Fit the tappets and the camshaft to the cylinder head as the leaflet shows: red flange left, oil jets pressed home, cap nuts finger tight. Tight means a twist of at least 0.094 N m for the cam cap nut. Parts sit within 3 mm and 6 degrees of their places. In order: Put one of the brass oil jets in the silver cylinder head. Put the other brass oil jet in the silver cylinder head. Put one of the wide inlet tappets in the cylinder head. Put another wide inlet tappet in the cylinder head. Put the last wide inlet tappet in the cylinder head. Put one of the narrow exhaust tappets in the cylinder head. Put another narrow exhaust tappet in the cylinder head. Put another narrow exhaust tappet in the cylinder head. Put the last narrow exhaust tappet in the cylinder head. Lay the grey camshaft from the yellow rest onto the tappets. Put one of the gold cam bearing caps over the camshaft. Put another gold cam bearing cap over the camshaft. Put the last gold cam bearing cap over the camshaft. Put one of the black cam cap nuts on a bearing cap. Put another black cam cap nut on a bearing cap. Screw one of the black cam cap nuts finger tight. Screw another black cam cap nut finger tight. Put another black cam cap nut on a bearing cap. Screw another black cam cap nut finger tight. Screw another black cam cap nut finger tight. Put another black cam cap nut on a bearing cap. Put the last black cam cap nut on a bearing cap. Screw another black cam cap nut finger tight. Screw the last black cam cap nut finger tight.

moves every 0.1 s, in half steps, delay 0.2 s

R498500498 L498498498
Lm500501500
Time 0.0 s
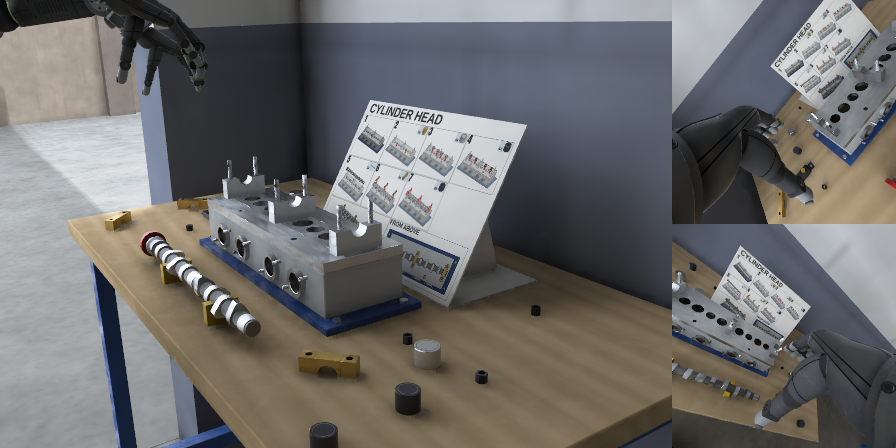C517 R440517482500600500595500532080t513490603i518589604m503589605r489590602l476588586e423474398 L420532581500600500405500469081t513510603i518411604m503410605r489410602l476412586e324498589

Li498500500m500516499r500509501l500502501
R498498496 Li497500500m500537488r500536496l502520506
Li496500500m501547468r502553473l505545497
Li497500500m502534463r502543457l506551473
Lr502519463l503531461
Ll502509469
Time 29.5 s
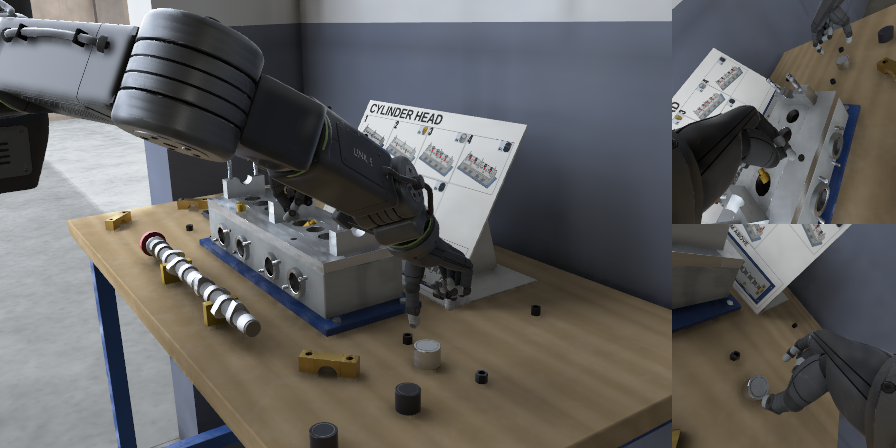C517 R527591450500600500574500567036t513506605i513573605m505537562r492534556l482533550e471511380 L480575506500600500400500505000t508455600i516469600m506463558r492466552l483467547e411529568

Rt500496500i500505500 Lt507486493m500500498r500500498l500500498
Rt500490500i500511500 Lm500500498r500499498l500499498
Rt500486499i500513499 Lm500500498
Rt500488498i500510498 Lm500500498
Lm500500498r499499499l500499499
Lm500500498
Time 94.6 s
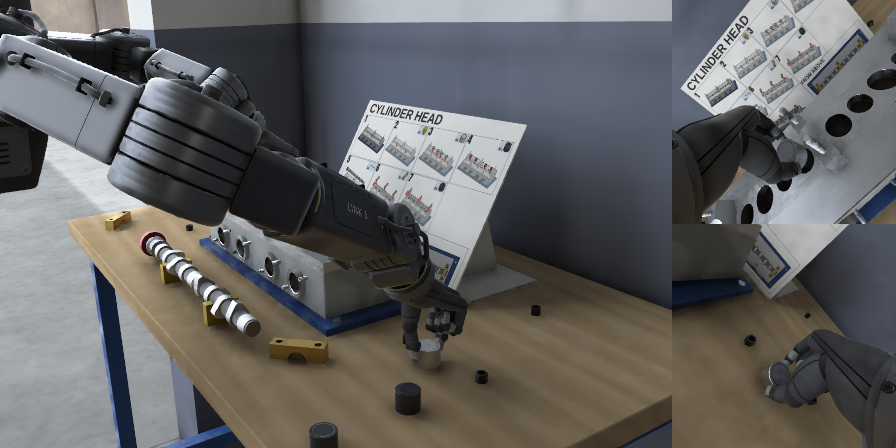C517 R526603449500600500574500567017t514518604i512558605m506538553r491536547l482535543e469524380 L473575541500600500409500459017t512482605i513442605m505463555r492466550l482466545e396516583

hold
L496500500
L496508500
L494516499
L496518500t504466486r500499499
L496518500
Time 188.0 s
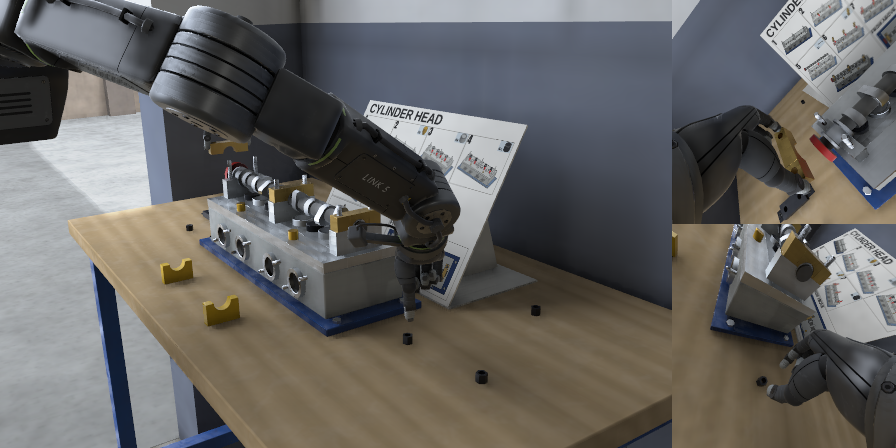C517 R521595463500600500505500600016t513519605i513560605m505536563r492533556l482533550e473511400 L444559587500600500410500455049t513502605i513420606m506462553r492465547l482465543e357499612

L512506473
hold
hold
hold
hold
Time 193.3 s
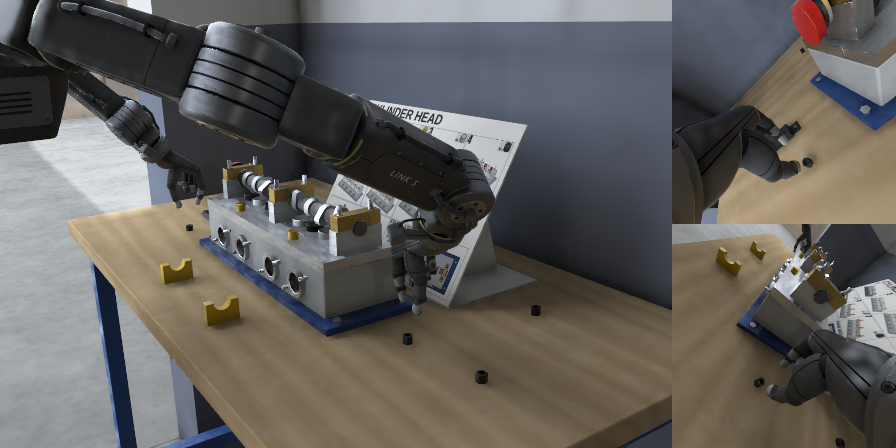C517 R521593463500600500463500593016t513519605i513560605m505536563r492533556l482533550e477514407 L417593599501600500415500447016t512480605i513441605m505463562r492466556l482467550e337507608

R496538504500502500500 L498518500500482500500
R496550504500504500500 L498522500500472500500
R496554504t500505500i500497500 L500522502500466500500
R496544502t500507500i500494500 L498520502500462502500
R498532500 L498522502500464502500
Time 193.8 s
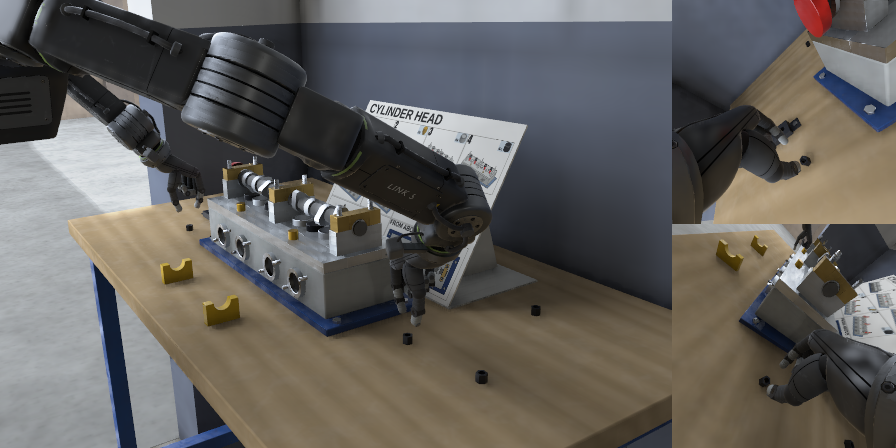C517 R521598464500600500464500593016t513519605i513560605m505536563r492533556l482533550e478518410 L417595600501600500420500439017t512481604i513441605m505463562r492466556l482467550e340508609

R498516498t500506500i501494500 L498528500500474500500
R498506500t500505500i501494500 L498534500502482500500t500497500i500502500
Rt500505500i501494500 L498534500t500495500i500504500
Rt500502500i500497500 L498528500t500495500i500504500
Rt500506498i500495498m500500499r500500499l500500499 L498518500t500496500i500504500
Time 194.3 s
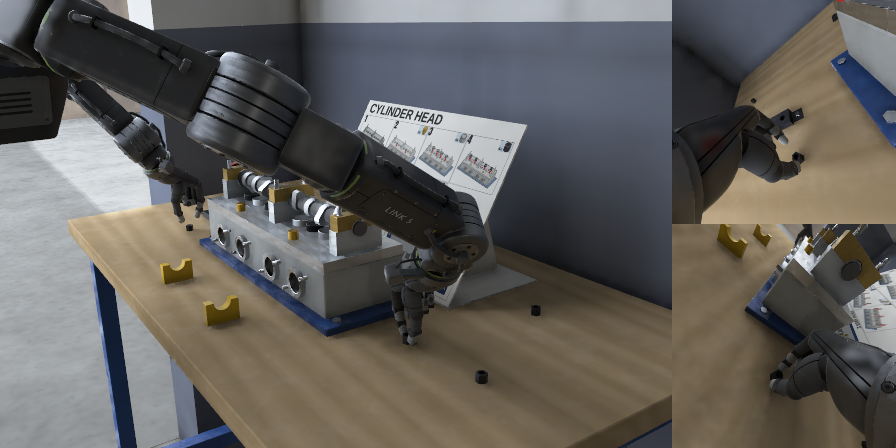C517 R520605464500600500464500593004t513528605i513552606m505536563r492533556l482533550e478522413 L417601600500600500437500422016t512480604i513441605m505463562r492466556l482467550e346514609

Rt501511496i501491496m500500498r500500498l500500498 Lt500496500i500504500
Rt501513495i502488495m500500497r500500497 Lt500496500i500504500
Rm500500497l501500498 Lt500496500i500505500
Rt501512496i502488496m500500497r500500498l501501498 Lt500496500i500505500
Rm500500497r500500498
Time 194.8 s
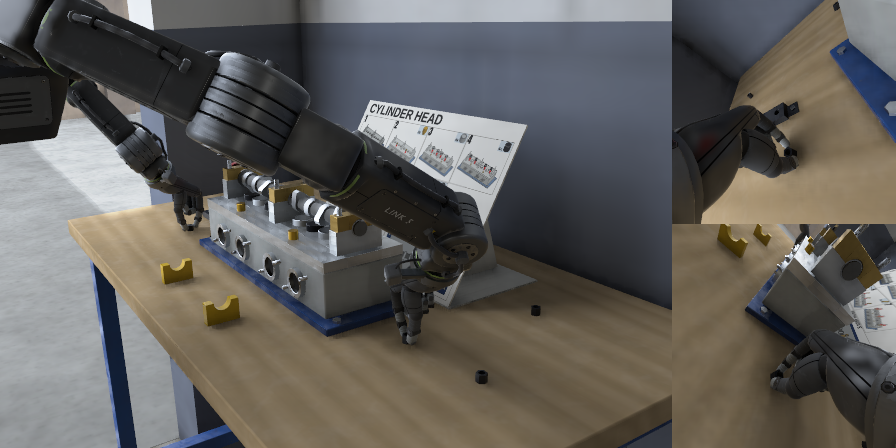C517 R520606464500600500464500593001t513529604i513550605m506536561r492533554l482533549e478522413 L417606600500600500438500421006t513473604i513447605m505463562r492466556l482467550e348516608

Rr500500498l500500498 Lt501496498i501504498r500500499l500500499
R498494500m500500497r500500498l500500498e504492502 L498494500t501491497i502508497m500500498r500500498l501500498
R496470500e503476490 L500468498t501488496i502511496m500500497r500500497
R490440499m500500497r500501498l500500498 L507436495l501500498
R472414498 L523408486500504500500i501511496m500500497r500500498l501500498
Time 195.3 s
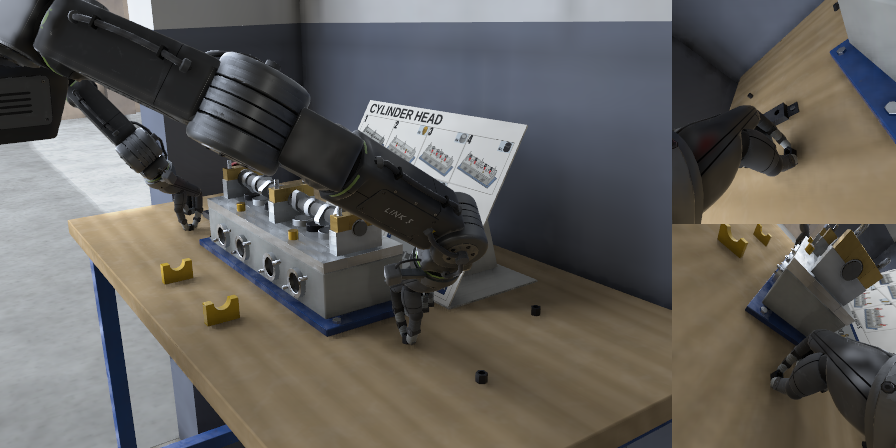C517 R520605464500600500464500593001t513530604i513550605m506537557r492533551l482534546e478521413 L417605600500600500438500421003t513471604i514450605m505463562r492466555l482467549e348516608

R452402496500498500500 L540396475500506500500r500500498e509464509
R434404502m500501499r500501499l500501499 L559394467500510500500m500500497r500500498l500500498e529468511
R421412513500496502500 L572400462500510500500e551472511
R411424526500494502500 L580406459498512500500m500500498r500500498l500500498
R408430540500494502500 L582410459498512500500m500500498r500500498
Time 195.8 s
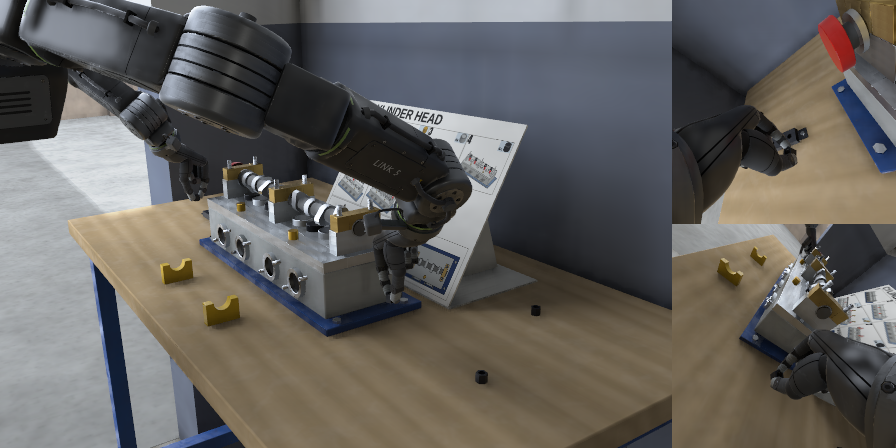C517 R513588464501600500464500593001t513530604i513550605m506537554r492534549l482534544e474510401 L424586597500600501436500423002t513471604i513450605m505463558r492466551l483467547e348509610

R409438556500492502500r500501499 L584412457500512500500
R414442569502492502500 L586414453500512500500m500500498r500499498l500499499e591462498
R421448579502492502500 L588424454500512500500e599442493
R428452588500492502500 L584436455500512500500m500500498l500499499
R435456597500492502500 L565464466500510500500
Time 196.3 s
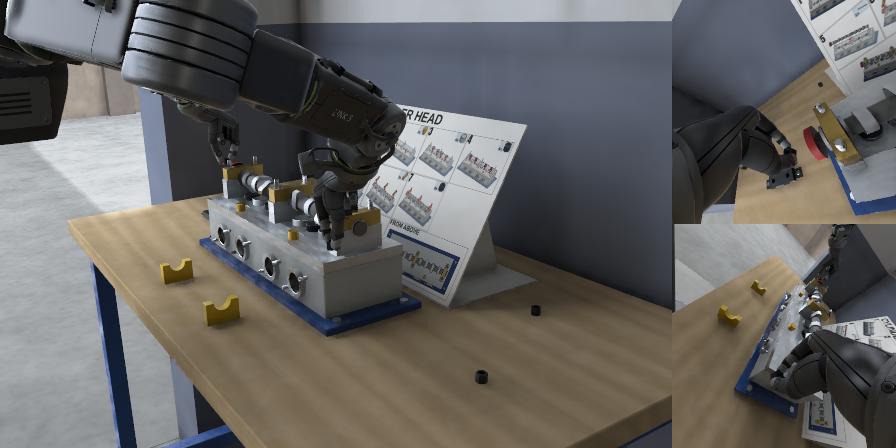C517 R494572474501600499459501591002t513530604i513550605m506538553r492536547l482535543e470504394 L443566587500600500429500430002t513471604i513450605m505463555r492466549l482467544e364503611

R443458601502492502500e546502564 L542492478r499499499l500499499e556460485
R448460606502492500500 L521504490e533466491
R454464608502492500500
R462468613500492500500
R468472616500492500500 L496500500
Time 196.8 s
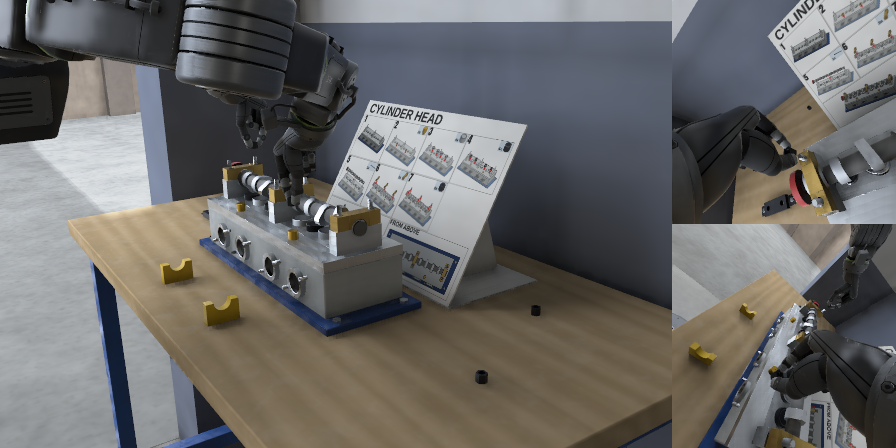C517 R480563496500600499454500589002t513530604i513550605m506538553r492536547l482535543e478504406 L457559580499600500425499434002t513471604i513450605m505463553r491465547l482465543e380493608

R474478616502492500500
R478486610502494500500
R484500589502496500500
R488510563
R493512532502498498500e505502539
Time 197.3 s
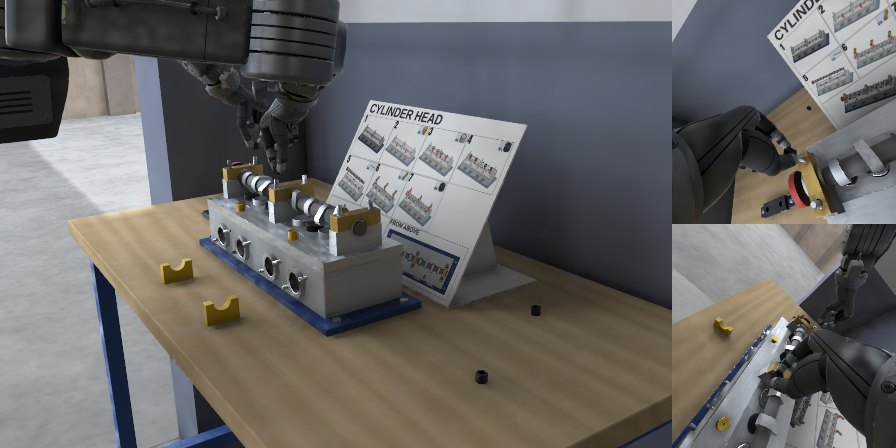C517 R473557522500600499448501586002t513530604i513550605m506538553r492536547l482535543e488505430 L457559580499600500425500434002t513471604i513450605m505463553r491465547l482465543e381492608

R497506512e502496518
Re500500502
hold
hold
hold
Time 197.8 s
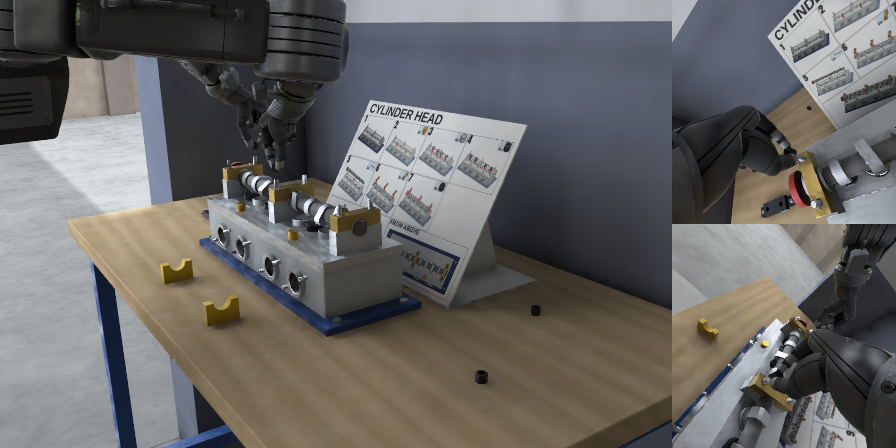C517 R472559530500600500447500585002t513530604i513550605m506538553r492536547l482535543e489505439 L457559580500600500425500434002t513471604i513450605m505463553r491465547l482465543e380492608

hold
Re504476504 Lt502488496r500499500
Re505452509
Re507434517
Re502430518 Le500502500
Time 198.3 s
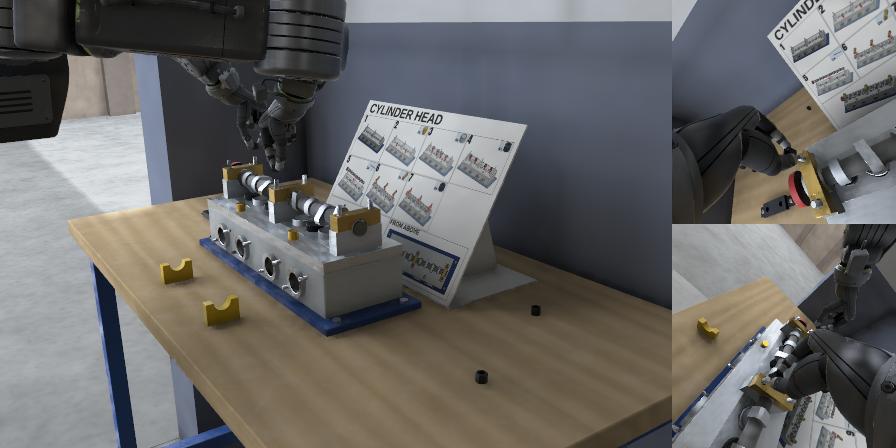C517 R472559530500600500447500585002t513530604i513550605m506538553r492536547l482535543e489505439 L457559580500600500425500434002t513471604i513450605m505463553r491464547l482465543e381492608

Re500436524
Re498452518
hold
hold
hold
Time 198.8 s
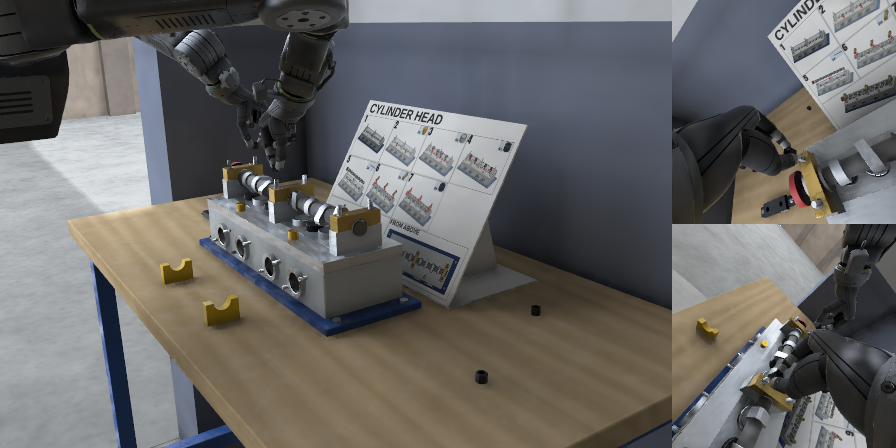C517 R472559530500600500447500585002t513530604i513550605m506538553r492536547l482535543e489490442 L457559580500600500425500434002t513471604i513450605m505463553r491464547l482465543e381492608

hold
R498506496 L496508498
R497514494 L494514497
R497518494 L494518497500500498500
R496516496 L496514498
R498512498 L498512498
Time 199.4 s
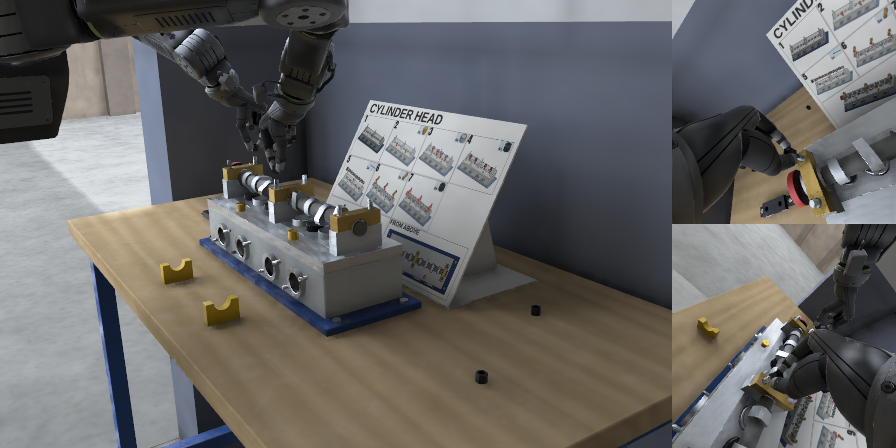C517 R472560530500600500447500585002t513530604i513550605m506538553r492536547l482535543e489490442 L457560580500600500425500434002t513471604i513450605m505463553r491464547l482465543e381493608

R498510500 L498510498
R498508500 L498508498
R498504498
hold
hold
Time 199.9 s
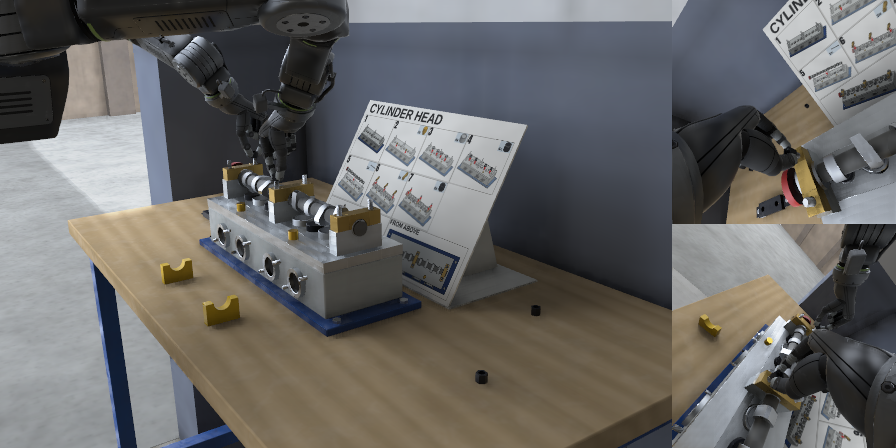C517 R472563530500600500447500585002t513530604i513550605m506538553r492536547l482535543e490492443 L456563580500600500425500434002t513471604i513450605m505463553r491464547l482465543e381495608

R498506498t501513496i503486495 L498504498t502487495i502512496
R498512498500504500500t501514495i503485494 L498510498500506500500t502486495
R498512498500526500500i502484494e497476506 L500510498500526500500i502513495
R500506498500550500500e495442514 L500506500500548500500e469492507
R498500498500566498500e493434515 L498500500500564500500
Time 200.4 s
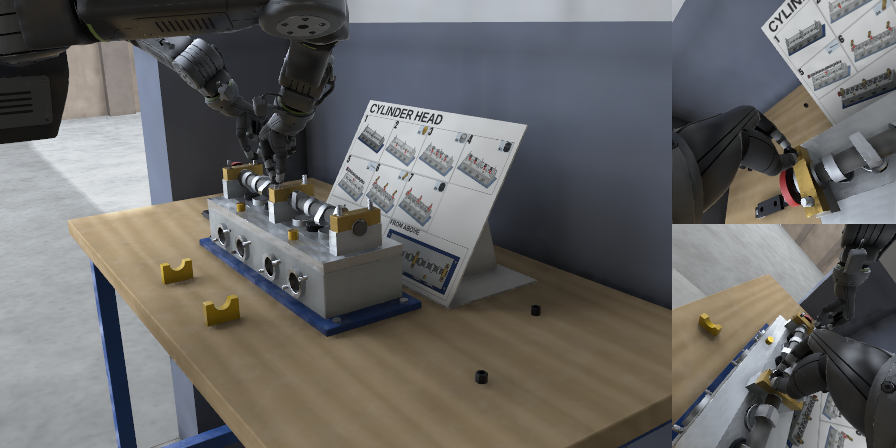C517 R472564530500600500447500585001t512530604i514550605m506538553r492536547l482535543e490492443 L457564580500600500424500435002t513470604i513450605m505463553r491464547l482465543e381496608

R496498498500572500500e498476498 L498498500500574500500
R496500498500578500500 L500498500500582500500
R498498498502586500500 L500498498500586500500
R500498498502588498500 L498498498500586500500
R502498500504586498500 L498498500500584498500
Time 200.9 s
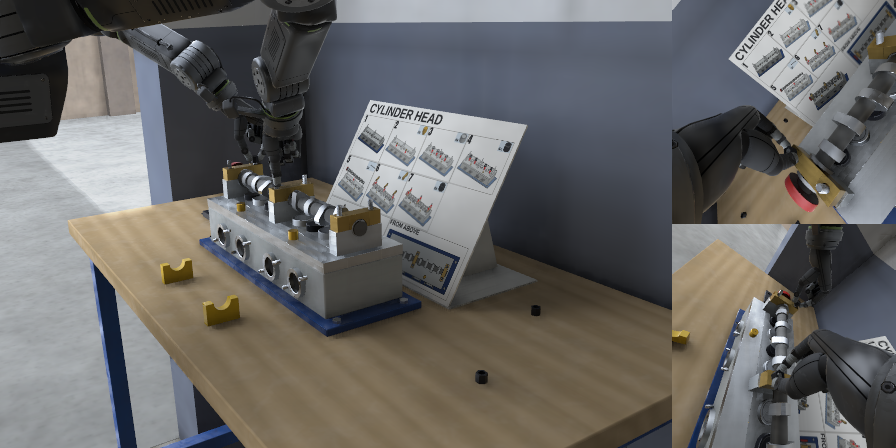C517 R471565530500600498492502600001t511530604i513550605m506538553r492536547l482535543e489485443 L457565580499600500402499479002t515470604i513450605m505463553r491464547l482465543e373493610

R500498500502584498500 L500498502500580498500e508484497
R500498500502564498500 L502496500498562498500
R500498500500536498500t503515495 L502496498498536498500
R500498500500514500500 Lt498487495
R500498498i502487495 L500498498
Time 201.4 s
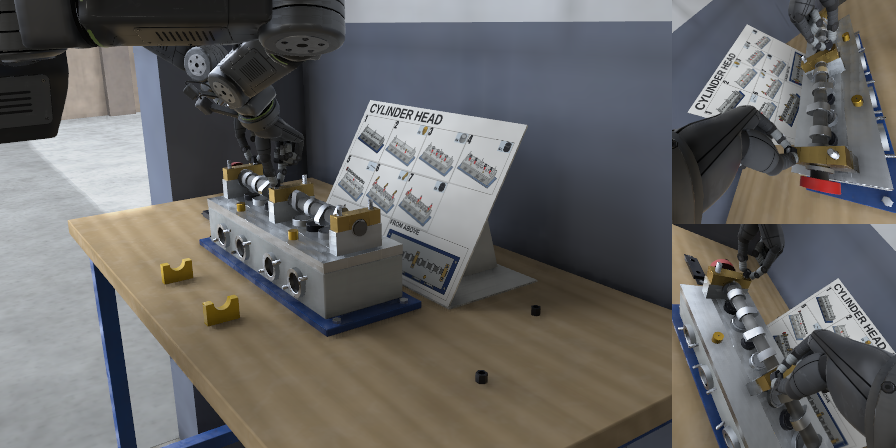C517 R472565530500600500554500584002t512529604i513549605m506538553r492536547l482535543e490497444 L457565580500600501408499540002t515470604i513450605m505463553r491464547l482465543e372488610

hold
hold
R498498498500512500500t503517494 L500498498500522502500e500528502
R496498498500532500500e500500526 L500498498502558502500
R496498498500538500500t502509497i501493497e499494534 L500498498500590500500e512540499
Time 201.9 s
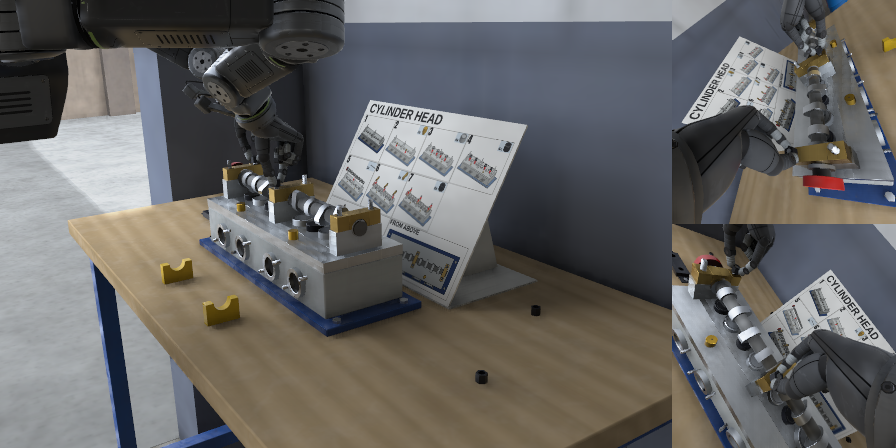C517 R472565530500600500559500581002t512528605i513549605m506538553r492536547l482535543e490498445 L457565580501600500411500546002t515471604i513450605m505463553r491464547l482465543e372489610

R498498498500520500500t500501500i500499500 L500498498498608500500
R498500498500482500500t500498500i500500499 L500498496498610500500e562548481
R498500498500436500500t500498500i500501500e502476460 L500496496498596500500
R498500498500404500500t500498500i500501500 L498498496498578500500t497487495i503514495
R498498496500386500500t500497500i500502500 L498498496500562502500
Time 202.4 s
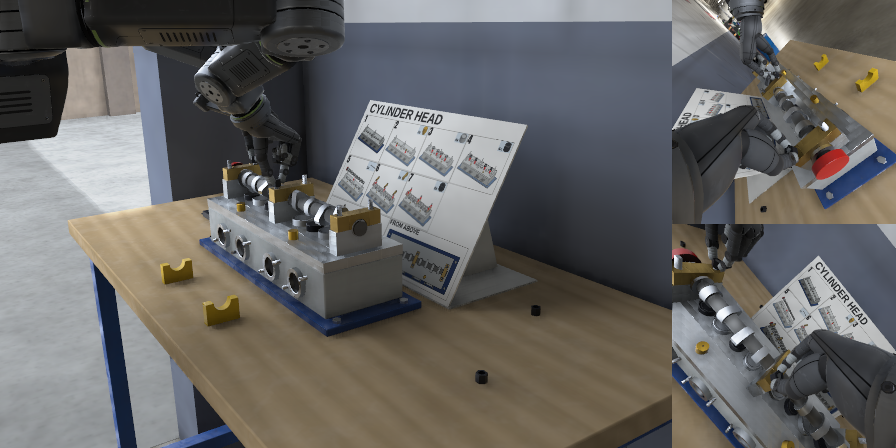C517 R471565530499600500569500572004t512528605i513551605m506538553r492536547l482535543e490497449 L457565580500600501457499590001t515470604i513450605m505463553r491464547l482465543e379499608

R498498496500390500500t501495500i500505500m500499502r500499502l500499502e493426493 L498498496500544502500t498493498i501508498
R498496498502406502500t501496500i500504500m500500504r500499503l500499503 L498498498502520502500t501499500i499501500
R504494500504424500500i500503500m500498505l500499502e492440525 L498498498502502500500t502500500i499499500
R506494503504432500500i499500500m500499506r500499505l501499504e502504502 L498498498502492500500t501501500i499498500
R502498502502424500500i500499500m500499503 L498498498500464500500t501502499i499498499
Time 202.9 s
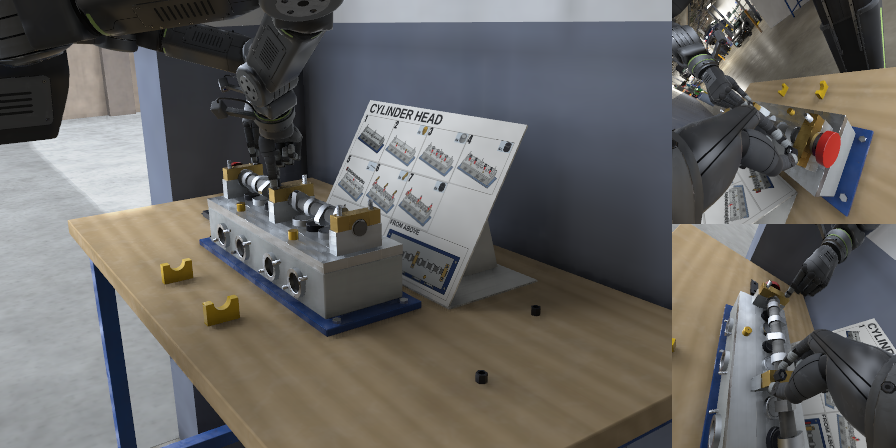C517 R471566529500600498497502600011t512523605i513556605m506537555r492535549l482534545e489485444 L457565580501600500499500600003t513471604i514449605m505463553r491464547l482465543e388502605

R498500498500408502500i500499500m500500502r500499504l500500503 L498498498500430502500t501502500i500498500
R496496496502394502500m499500502 L498498498500402500500t501503500i500497500
R494496497502386502500t500501500l500500501 L496498500500388500500t500502500i500499500e428470524
R494496499502394502500m500501501 L494498499498388498500
R494498499502414502500m500501501e494522564 L496498500498394498500
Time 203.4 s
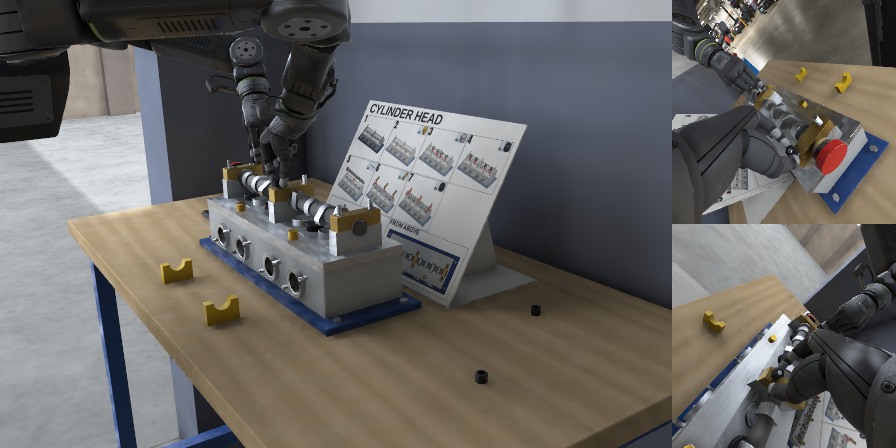C517 R472565530501600499437501578011t513522605i513556605m506536561r492533555l482533549e490494445 L457565580500600501463499593008t515474604i513446605m505463553r491464547l482465543e380501608

R498498500500432502500 L496498498498402498500t499501500i500499500m500499503r500500501l500500502e476450504
R498500498500448500500e493500554 L497496494498408498500m500501503r500502505l500501503e482482502
R500500498500458498500 L497498492498410498500t498502500m500501507r500501504l501502505e482522504
R498498498500468498500t500505500i500495500 L499496494500402498500l500501504
R498498498500476498500e495494530 L500496500500392498500r500500502
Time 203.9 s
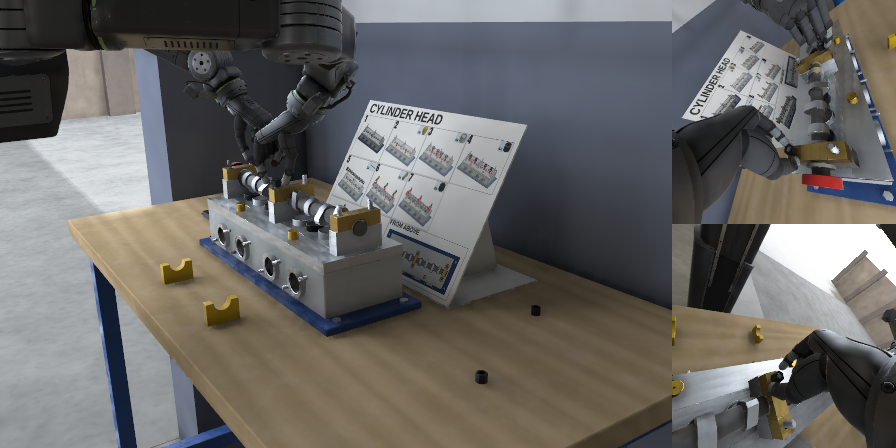C517 R471565530499600500403499523011t513523605i513556605m505536562r492533555l482533550e489501457 L457566580499600501407499537010t514476604i513445605m505463555r492465549l482466545e371492610

R498500498500484500500t500505500i500494500 L502496500502384496500m500500502
R500500498500492500500t500505500i501494500 L502496498502380498500m500500502r500500502l500500501e564528486
R500500498500520500500t500501500i501494500 L502496496502398498500t500496500i500504500r500501503l501501502e572506482
R500500496500564498500t500504499i501496499e510488455 L500498496502434498500
R500500496500602498500t500510496i501491496m500500498r500501499l500500499 L498498498502468500500i500504500e535488489
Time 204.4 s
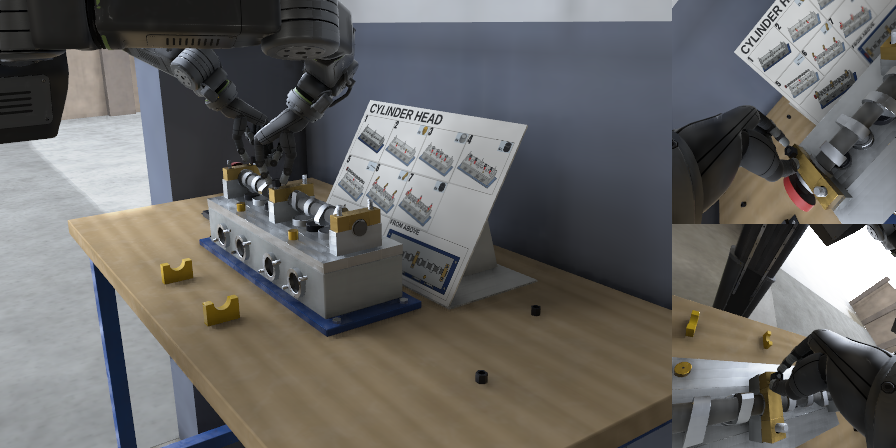C517 R471565530499600500400499505003t513527605i513551606m505536562r492533555l482533550e488500461 L456565580499600499411499455011t513477604i513444605m505464561r492466553l481467549e374499610

R498498496500620500500t501515495i502485494m500500497r500500497l501500498 L498498498502488500500t500497500i500505500
R498496498502622500500t503514495i503484494 L498498500502516502500
R500498498502616500500m500500497r500500498l501500498 L498502500502556502500t500502500i501505500
R500498500502604500500i502484494r500500498l500500498e488400497 L498500500500580500500t500497499i501505498l500499499
R498496500504578502500m500500497r500500498l500500498 L498498500500572498500t501490497i502510496m500500498r500500498l500500498
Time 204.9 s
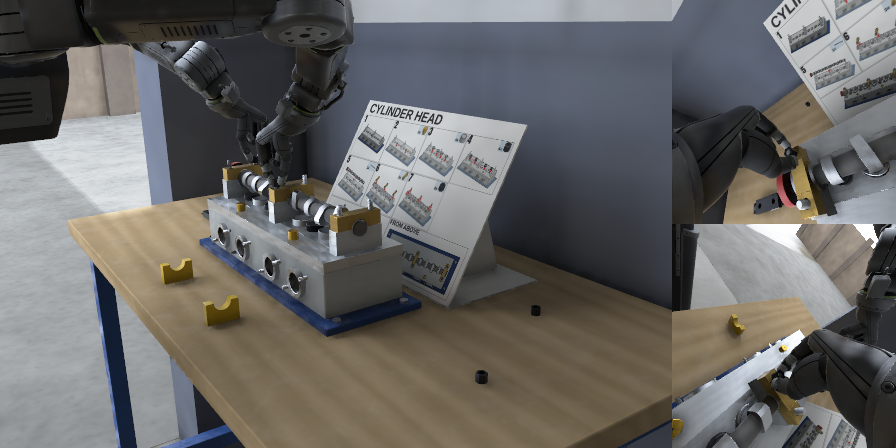C517 R472565530501600499428501569001t512530604i514550606m505537560r492534553l483533548e490493448 L457565580500600500426500433004t513473604i513449606m505464562r492467556l482468550e381498608

R496496498504554500500r500500498l500500498 L498498500500554498500t501486496i502514494m500500497
R498496496502540500500e476426544 L498498498500542500500r500500497l501500498
R496498496500534502500t502515495m500500498r500500498l500501498 L498498500500536500500i502514494m500500497l501499498
R496498496500536502500 L498498498500534500500r500500498
R498498496500536500500 L500498496500534500500m500500497r500500498l500500498e494482501
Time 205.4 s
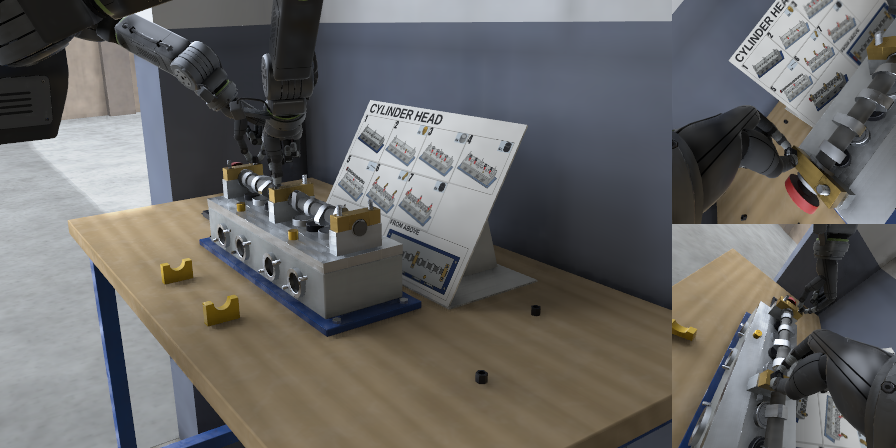C517 R472565530500600500478500598001t514529604i513549606m505537556r492534550l482533545e485471453 L457565580500600500403500476002t513472604i513451605m505464559r492467553l482467548e372496610

R498498496500540498500m500501498r499501499l500501499 L498498498500540500500t499487496r500500498l500500498
R498498498500556498500 L496498498500556500500
R498498498500574500500 L496498498500574502500m500500498r500500498l500500498
R498498498502586500500 L500498500500584500500e508500499
R498498498502592498500t502514495m500500499r500501499 L502498500500588498500e504548502
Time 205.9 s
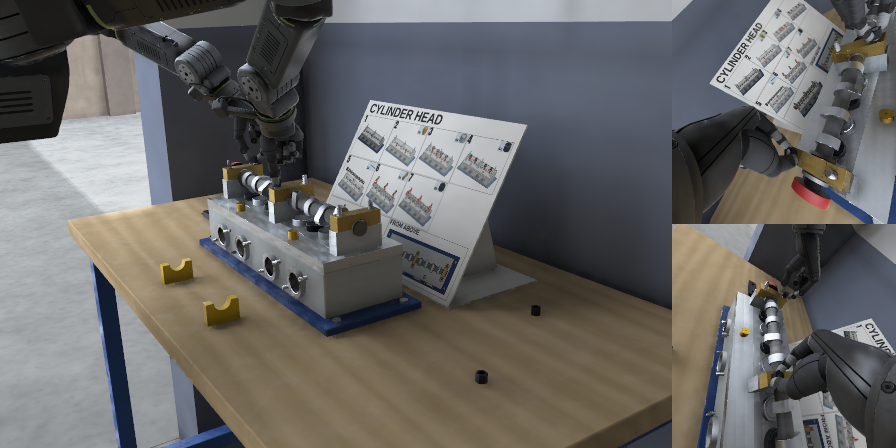C517 R471565530500600499510501600001t513529604i513550606m505538554r492534548l482535543e489484444 L457565580500600500400500508002t513471604i513451605m505463556r492467550l482467545e370492610

R498498498500594498500t501512496i502486495e499528556 L500498500498592498500t501488496m500499498r500499499l500499499
R498498500500568498500t500506498i501494498 L498498500498604500500
R498498500500530500500t500499500i500501500m500500501r500499501 L498498498498614500500
R498498498500474500500e499488488 L498498496498610500500
R498500496498426500500t501499500i500502500 L498498496498596500500t498489496r500499499l500499499
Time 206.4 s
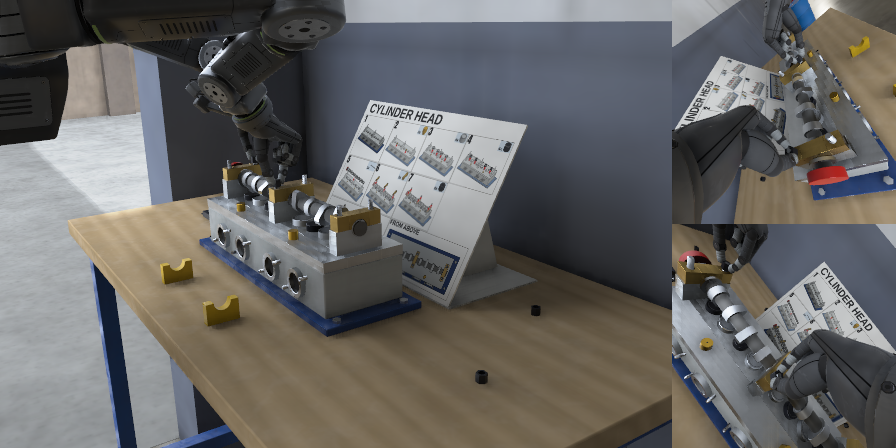C517 R472565530500600500569500572002t513529604i513550606m505538553r491535547l482535543e489493450 L457565580500600501429499571002t514471604i513450605m505462553r492466548l482466544e373499610

R498500496498396500500t501499500i500502500e498456454 L498498496498578500500
R498500496500384500500t500497500i499504500e495446469 L498498496500562502500t498490496i502514495
R498496498502398502500t500496500i500505499m500500502r500500502l500500502e492440495 L498498498500538502500t499495498i501506498e544496484
R498494500504420502500i500504499m500498504r500501504l500499503 Lt501500500i500499500r500501501l500501501
R500494500502438500500t500498500i500502500m500499504r500500504l500499505e484434539 L498498500500500500500t501500500i500498500
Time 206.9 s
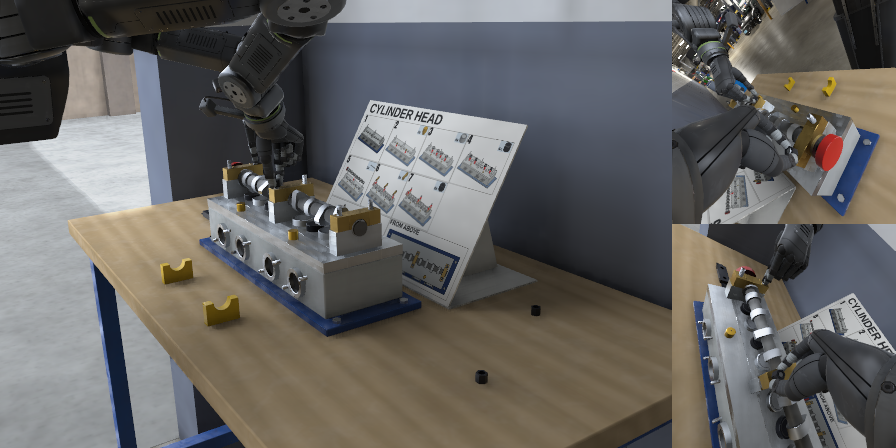C517 R471566530500600498524502597007t513526605i513554606m505538554r492534548l482535543e489487445 L457565580501600500493500600002t514471604i513451605m505462553r492465547l482465543e386504606

R504496502502446498500i500499500m500500502l500499504e494478520 L498498498500494500500t501501500i500498500
R502498504502442498500m500499503r500500502 L498498498500482500500t500502500i500498500
R498498500500422500500m500499503r500500502l501499502 L498498498502448500500t500503500i500497500
R497498494500402502500m500499503l501500501 L498498498502414500500m500500501e436486524
R497498494502388504500m500500502r500500502 L496498498500392500500t499503500m500502503r500500502l500500502
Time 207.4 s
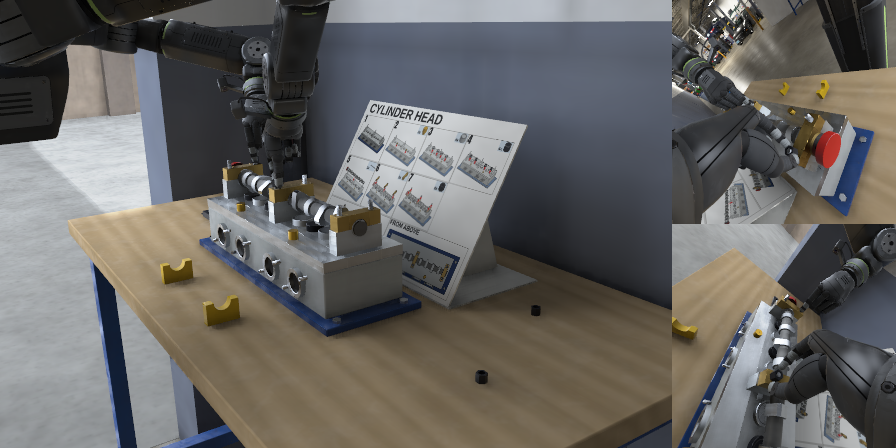C517 R472565530501600499471501596011t513523605i513557605m505536558r492534553l482533548e488480447 L457565580501600500495500600006t515473604i513447605m505462553r492466548l481466544e387503605

R494496497502386504500l500500501 L496498500498386500500m500502506r500499504l501501503e432468520
R494498499502404502500m500501501 L496498500498392498500t499502500i500499500m500502504r500500504
R496498500500424502500e494518564 L496498500498398498500m500499505l501502503
R498500498500440500500m500501501 L496498496498404498500r500500502
R500498498500452500500e492500547 L497496492498406498500t499500500m500499503l500500501e480508504
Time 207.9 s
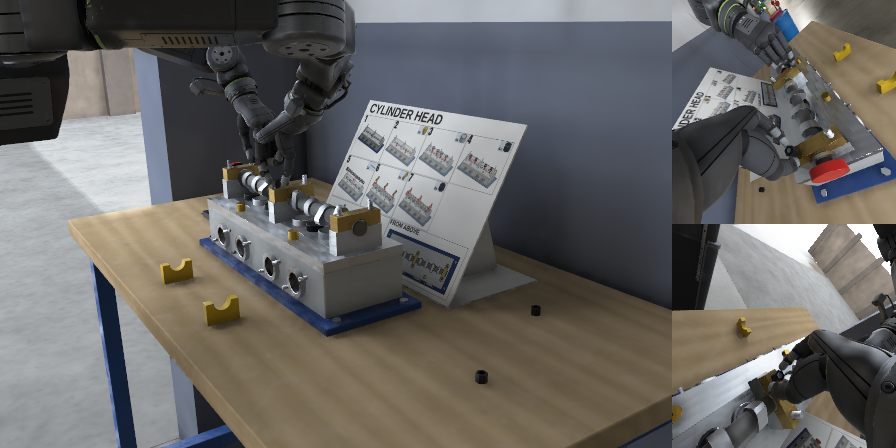C517 R472565530500600500411500546010t513523605i513556605m505536561r492534555l482533550e489499451 L457565580499600501427498568010t514477604i513445605m505465558r492466552l482467546e373497610

R500498498500462500500t500504500i500497500 L499496492498404498500i499500500m500500502r500500502l500500501
R498500498500472498500t500505500i500496500 L500496498500394496500
R498500498500480498500t499505500i500496500 L502496500502386496500l500500501
Rt499505500i500496500e497488516 L502496500502382496500
Rt499500500i500496500 L502498498502390498500l500499501
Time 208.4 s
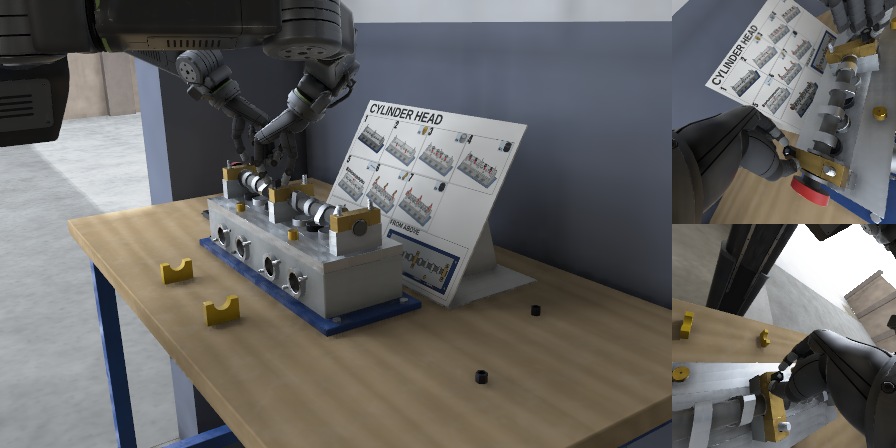C517 R471565530499600500400499510007t513526605i513554605m505536562r492534555l482533550e488500460 L456565579498600500400498498011t513477604i513444605m505464562r492466555l482468549e369498611

R498500498500498500500i501495500e497508506 L500498496502426498500e558508485
Rt501505498i501495498l500500499e500530500 L498500498502464500500
R498498498500512500500t501512496i502491496m500500498r500500498l500500498 L498498500502488500500t500497500i500504500e516494495
R498498498500552500500t501517494i502486494m500500497l501500498 L498498498500492500500t500496500i501505500
R498498498500592498500t501515495r500500498l501500498 L498498498500490500500i501505500e514490495
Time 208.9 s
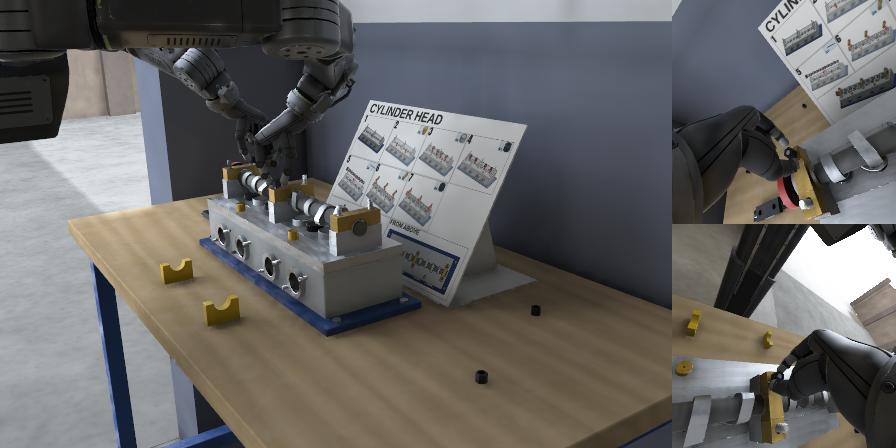C517 R471565530500600500400500505003t513527605i513550606m505537562r492534555l482533550e488500462 L457565580501600500424500435011t513477604i512444605m505464562r492466555l482467550e379502608

R498498496500616500500m500500497r500500498l501500498e510492411 Lt500497500i501505500e512496495
R500498496500620500500r500500498 L498498498502506502500t500497500i500505500
R500498498502616500500t503514495m500500497r500500498l500500498 L498500500502542502500t500497500
R500498500502610500500e499434466 L498500500500574500500t500499500i500503499e452484516
R500498500502598500500m500500497r500500498l500500498 L498500500500588500500t500494498i501508497m500500499l500500499
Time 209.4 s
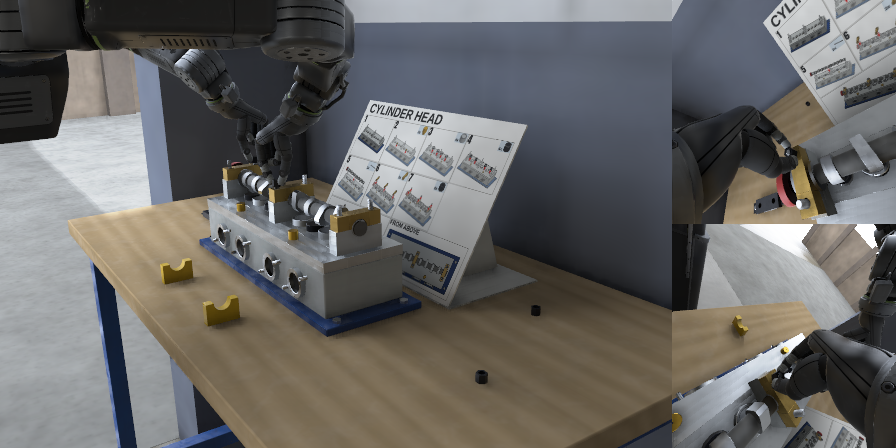C517 R472565530501600499424501565001t511530604i513550605m506537558r492534552l483533547e490499447 L457565580500600500427500432004t513473604i513449606m505464562r492466555l482467550e380500608

R498498498502586500500e493424511 L498498500500586498500t501489496i502513495m500500497r500500497l500500498
R496498498502576502500m500500498r500500498l500501498 L498500500498580500500t501486495i503516494
R496498498502578502500 L498500498498580500500m500500497l501500498
R498498498502584500500m500501498r500501498 L498498498500584500500i503516494m500500497r500500498l501499498
R500498498502590498500 L498498498500588500500r499500498
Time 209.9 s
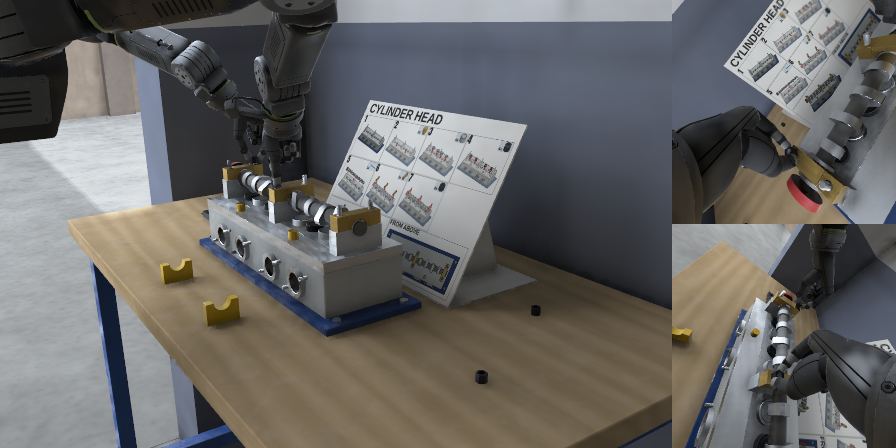C517 R471565530500600499489501599001t512530604i513550605m506537555r492534550l482533545e489485443 L457565580500600500401500486002t513471604i513451605m505464560r492466553l482467548e371496610

R500498498502594498500e504548524 L498498500500592500500m500500497r499500498l500500498
R500498500502596498500 L500498500498594498500
R500498500500586498500 L500498498498598498500m500500497r500499498l500500498
R498498500500556498500 L500498498498608500500e549546488
R500498500500526498500 L498498498498612500500
